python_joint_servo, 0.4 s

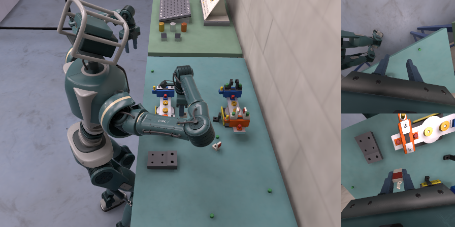R joints 122 59 -104 131 -69 90 -75, 321 -208 208, 0 0 -100, 57 82 0, 23. L joints 101 79 -78 123 -75 108 -27, 337 334 230, 1 -1 -100, 96 27 0, 47. Torso joints 406. Base. Camera -212 -964 1110, 38 60 -70, 85 -52 2
right.servo_j([2.125, 1.023, -1.811, 2.288, -1.202, 1.569, -1.305])
right.gripper.move(0.023)
left.servo_j([1.767, 1.372, -1.359, 2.143, -1.310, 1.877, -0.479])
left.gripper.move(0.047)
torso.move(0.406)
base.move(0.000, 0.000, 0.000)

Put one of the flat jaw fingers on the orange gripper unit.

right.servo_j([2.082, 0.774, -1.777, 2.301, -1.180, 1.446, -1.134])
right.gripper.move(0.000)
left.servo_j([1.767, 1.371, -1.359, 2.142, -1.309, 1.878, -0.479])
